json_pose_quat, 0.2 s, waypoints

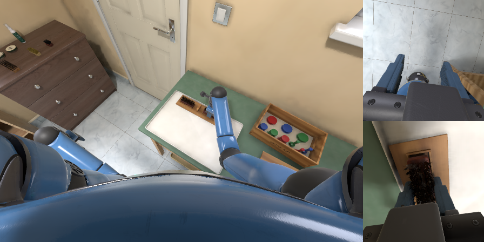R 555 -172 41, 10 -2 -100, -85 51 -9, 37. L 298 559 117, 16 25 -95, 84 -54 0, 66. Base. Camera 93 2 817, 46 1 -89, 3 -100 0
{"right": {"position": [0.555, -0.172, 0.041], "rotation": [0.036, -0.493, 0.869, -0.033], "gripper": 0.037}, "left": {"position": [0.298, 0.559, 0.117], "rotation": [0.073, -0.868, -0.472, -0.131], "gripper": 0.066}, "base": [0.000, 0.000, 0.000]}

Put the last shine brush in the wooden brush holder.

{"right": {"position": [0.555, -0.172, 0.036], "rotation": [0.036, -0.493, 0.869, -0.032], "gripper": 0.000}, "left": {"position": [0.299, 0.559, 0.116]}}
